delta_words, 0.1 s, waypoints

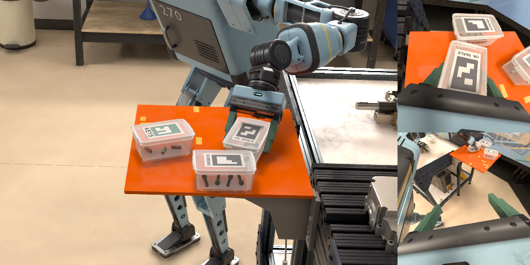R -208 520 1837, 46 58 -67, -67 -26 -69, 110. L 130 707 1215, -25 68 -69, -94 0 33, 77. Camera 1724, 2 49 87, 100 -4 0

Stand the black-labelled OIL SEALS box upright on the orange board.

R right 0 L left 2 up 17 away 1 close 8
